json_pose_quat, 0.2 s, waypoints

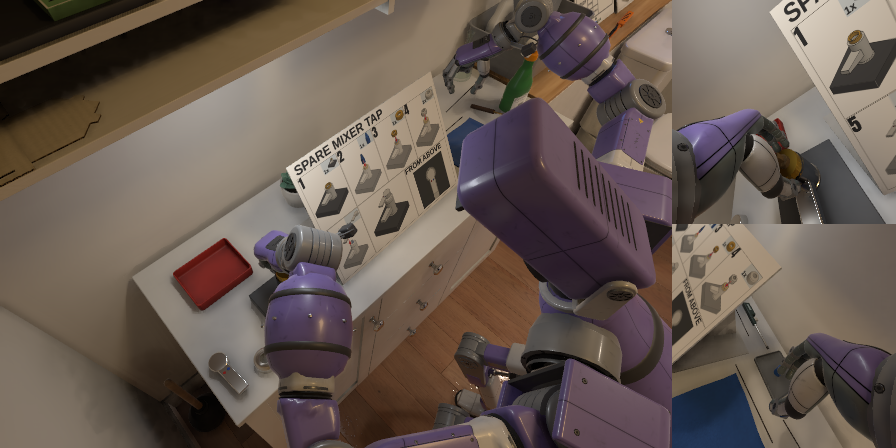R 426 -536 158, 0 0 -100, 97 26 0, 38, tips 15 20 124, 24 73 126, 7 74 125, -10 40 66. L 580 102 119, 0 1 -100, -96 28 0, 51, tips 15 -14 124, 24 -80 125, 6 -80 125, -10 -40 65. Camera 308 401 825, 27 -51 -82, -89 -45 -2
{"right": {"position": [0.426, -0.536, 0.158], "rotation": [0.000, 0.610, 0.793, 0.002], "gripper": 0.038, "thumb": [0.015, 0.020, 0.124], "index": [0.024, 0.073, 0.126], "middle": [0.007, 0.074, 0.125], "ring": [-0.010, 0.040, 0.066]}, "left": {"position": [0.580, 0.102, 0.119], "rotation": [0.002, -0.602, 0.799, 0.004], "gripper": 0.051, "thumb": [0.015, -0.014, 0.124], "index": [0.024, -0.080, 0.125], "middle": [0.006, -0.080, 0.125], "ring": [-0.010, -0.040, 0.065]}}

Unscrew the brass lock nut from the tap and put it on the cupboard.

{"right": {"rotation": [0.000, 0.610, 0.793, 0.001], "middle": [0.006, 0.073, 0.125]}, "left": {"position": [0.581, 0.103, 0.119], "rotation": [-0.003, -0.399, 0.917, 0.002], "ring": [-0.010, -0.041, 0.066]}}
